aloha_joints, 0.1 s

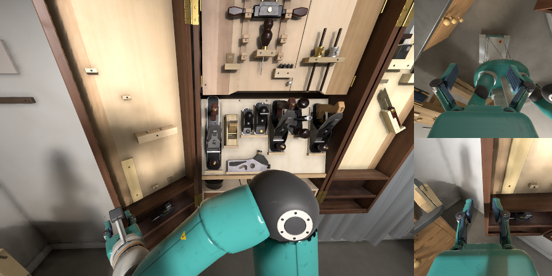R joints -37 13 136 -123 58 -46, 511 -83 1133, 96 -8 -26, -8 -100 0, 40. L joints -22 12 72 -19 104 18, 414 197 1230, 0 0 -100, 0 -100 0, 96. Torso joints 530. Camera 124 -67 1541, 63 -66 -42, -73 -69 0
[-0.382, 0.204, 1.250, -0.333, 1.811, 0.323, 1.00, -0.654, 0.227, 2.381, -2.146, 1.017, -0.810, 0.42, 0.530]

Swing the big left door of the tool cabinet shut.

[-0.377, 0.204, 1.249, -0.333, 1.810, 0.318, 1.00, -0.683, 0.284, 2.339, -2.096, 1.043, -0.829, 0.00, 0.530]
